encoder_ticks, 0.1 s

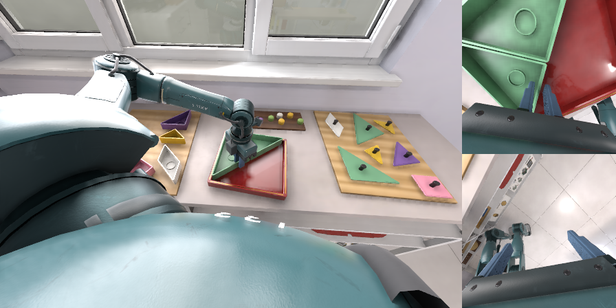R joints 47 91 -17 125 -71 114 -142, 287 -385 310, 0 0 -100, 0 -100 0, 110. L joints 78 61 -100 115 -104 74 -141, 390 263 43, 0 0 -100, -29 -96 0, 18. Torso joints 341. Base. Head 40 50. Camera 88 49 524, 49 41 -77, 64 -77 0
2583,3085,1857,3469,1242,3344,437,110,2941,2741,906,3352,864,2890,449,18,341,0,0,2048,2503,2617

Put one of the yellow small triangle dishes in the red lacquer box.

2583,3085,1857,3469,1242,3344,437,110,2960,2754,919,3368,884,2914,451,18,341,0,0,2048,2502,2617
